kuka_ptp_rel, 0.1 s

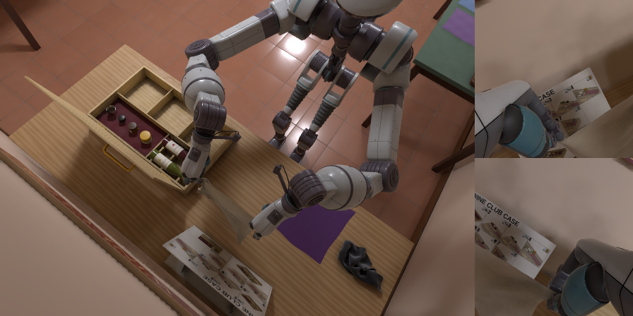R joints 98 28 -53 85 49 -87 39, 893 -96 1174, 1 6 -100, 100 8 1, 0, tips 20 51 153, 30 64 155, 6 61 152. L joints 92 29 -40 84 48 -89 33, 899 158 1175, -1 -14 -99, -100 6 0, 0, tips 18 -62 149, 31 -62 155, 3 -61 154. Torso joints 481. Base. Camera 1156 166 2197, -36 -18 -91, -59 80 8

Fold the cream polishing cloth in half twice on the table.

; hold
